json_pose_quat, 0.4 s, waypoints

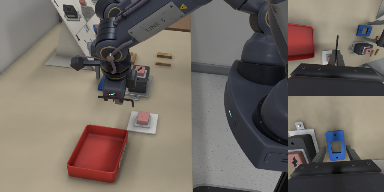R 564 -87 25, 0 0 -100, 100 -1 0, 67. L 490 130 88, 1 -42 -91, 0 -91 42, 4. Base. Camera 376 770 521, 6 -84 -54, -99 -12 6
{"right": {"position": [0.564, -0.087, 0.025], "rotation": [0.001, -0.709, -0.705, 0.001], "gripper": 0.067}, "left": {"position": [0.490, 0.130, 0.088], "rotation": [0.215, 0.977, 0.001, 0.006], "gripper": 0.004}, "base": [0.000, 0.000, 0.000]}

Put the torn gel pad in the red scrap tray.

{"right": {"position": [0.557, -0.087, 0.088], "rotation": [0.001, -0.709, -0.705, 0.000], "gripper": 0.061}, "left": {"position": [0.490, 0.131, 0.088], "gripper": 0.000}}
